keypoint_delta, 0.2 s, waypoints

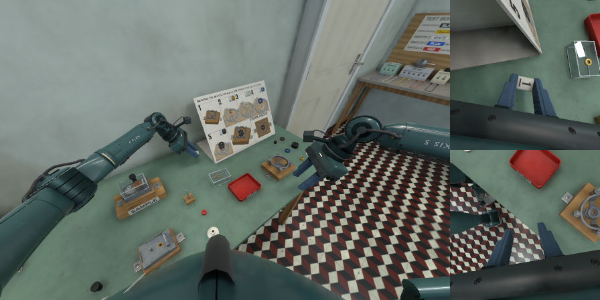R 238 383 297, -40 92 1, 4 1 100, 42. L -131 449 499, 57 81 12, 21 0 -98, 26. Base. Camera 510, 0 66 75, 100 0 0

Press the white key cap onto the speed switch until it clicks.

L499482498497500515501500491 B500500500
